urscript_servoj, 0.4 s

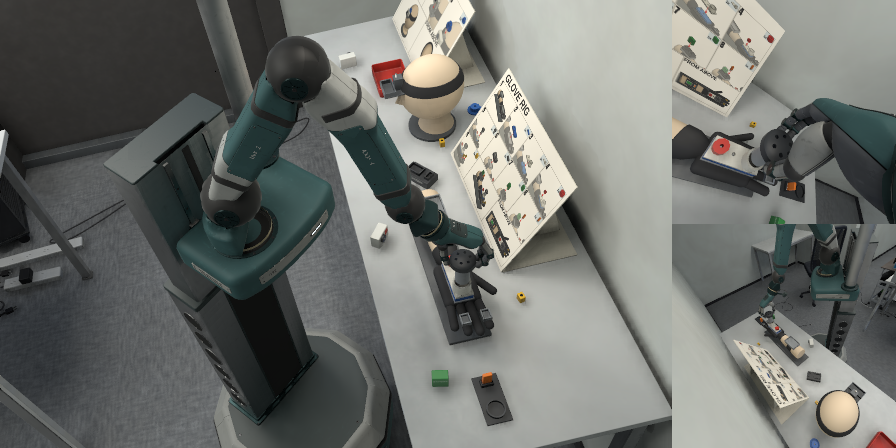R joints -35 26 136 -18 -1, 409 266 217, 0 -2 -100, 81 59 -1, 48, tips 15 15 124, 24 78 126, 6 78 125. Torso joints 758. Base. Camera 834 -439 1383, -47 42 -78, 77 63 -13
servoj([-0.6178, 0.4452, 2.3763, -0.3165, -0.0200])
rq_move(127)
set_thumb([0.015, 0.015, 0.124])
set_index([0.024, 0.078, 0.126])
set_middle([0.006, 0.078, 0.125])
set_torso([0.758])
set_base([0.000, 0.000, 0.0000])

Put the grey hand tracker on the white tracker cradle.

servoj([-0.6098, 0.4736, 2.3716, -0.3364, 0.0226])
rq_move(166)
set_thumb([0.017, 0.042, 0.119])
set_index([0.021, 0.063, 0.123])
set_middle([0.007, 0.065, 0.122])
set_base([0.000, 0.000, -0.0001])
